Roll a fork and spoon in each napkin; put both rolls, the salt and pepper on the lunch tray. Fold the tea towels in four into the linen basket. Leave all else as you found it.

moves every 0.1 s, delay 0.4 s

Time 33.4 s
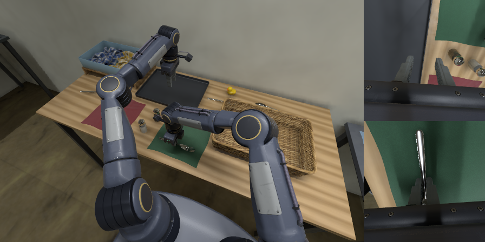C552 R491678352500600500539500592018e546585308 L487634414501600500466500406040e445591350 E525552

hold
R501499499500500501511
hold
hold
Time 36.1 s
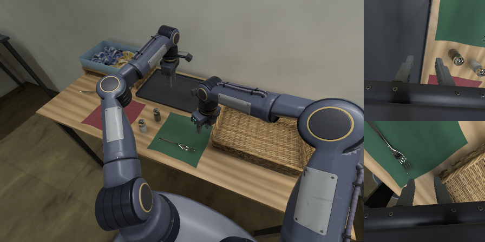C552 R523646351500600500582500558035e570561294 L487634415501600500466500406040e444591351 E525552

R523499500501514500500 L513502496501501499500e505506503
R529498500502518500500 L516502495501501498500
R529497499501518500500 L515502495
R528497499501517500500 L515502496500501498500
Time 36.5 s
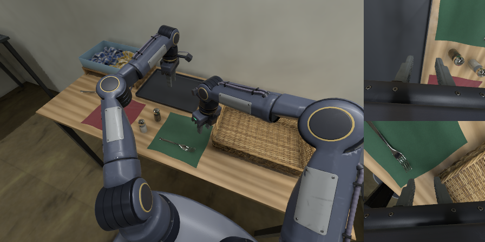C552 R524646351500600500583500556035e571561293 L487634414501600500466500406040e445591351 E525552

R528498500501517501500 L515503496500502498500
R529498500501517500500 L515503496
R530498500501518500500 L515502496501501499500
R529498500501518500500e513498493 L515502496501501498500
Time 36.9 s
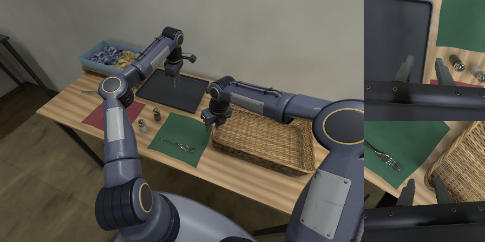C552 R534646352500600501593500536035e575558289 L493635413502600501465502407040e446592351 E525552

R529498500501518500500 L515502496501501498500
R530498500501517500500 L515503496500501498500
R530499499501517500500 L514503496500502498500
R528499499501517500500 L514503496e507507503
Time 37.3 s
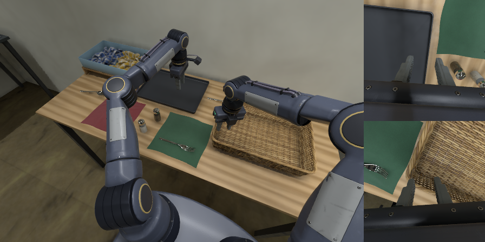C552 R548645352500600503600500508035e581556285 L499636412505600501463503407040e448593352 E525552

R529498499501518500500 L515502496501501498500e507507503
R529498499501517500500 L515502496501501498500
R530498500502518500500 L514503495
R529498500502517500500 L514502495500501499500
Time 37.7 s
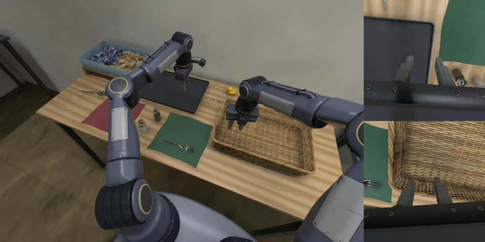C552 R559645353501600504599500485035e584555282 L505638411507600501461504408040e450594353 E525552

R529498500501517500500 L515502495500501498500
R528498500501517500500 L515502496501501498500
R528498500501517500500 L514503496501501498503
R524499501501517501500 L514502495500501498500
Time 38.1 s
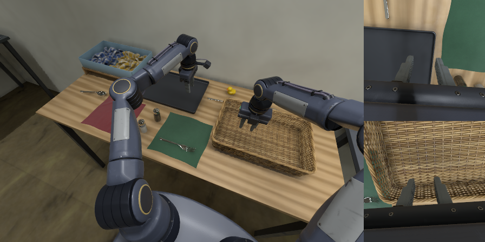C552 R571644353502600506592501460035e587554279 L511640410510600502460506409040e452596353 E525552

R521500503502518501500 L515502493
R519502504502518501500 L516502493500501499500
R518502504502517501500 L515503493500501498496e507506502
R518502504502517502500 L514503493e507507502
